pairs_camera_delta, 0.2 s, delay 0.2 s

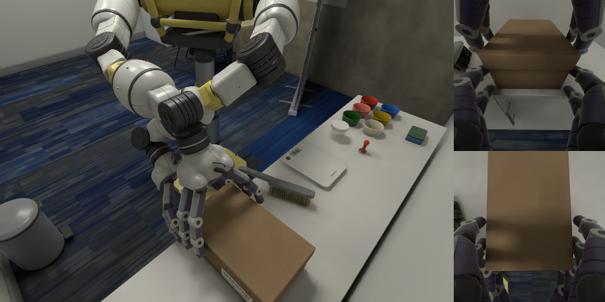R -3 199 746, 33 88 35, -71 47 -52, 202, tips 29 -120 233, 29 120 232, -29 121 231, -29 -126 229. L -66 197 831, 65 72 -23, -71 47 -52, 193, tips 29 109 235, 29 -109 235, -29 -109 235, -29 109 235. Camera 754, 0 -74 -67

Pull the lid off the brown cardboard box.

R: position x=+0 y=+0 z=+0 grip=-13 thumb thumb_x=+0 thumb_y=+3 thumb_z=+0 index index_x=+0 index_y=-20 index_z=+3 middle middle_x=+0 middle_y=+1 middle_z=+0 ring ring_x=+0 ring_y=-1 ring_z=-1 | L: position x=+0 y=+0 z=+0 grip=-37 thumb thumb_x=+0 thumb_y=-18 thumb_z=+4 index index_x=+0 index_y=+31 index_z=+6 middle middle_x=+0 middle_y=+30 middle_z=+5 ring ring_x=+0 ring_y=-30 ring_z=+5
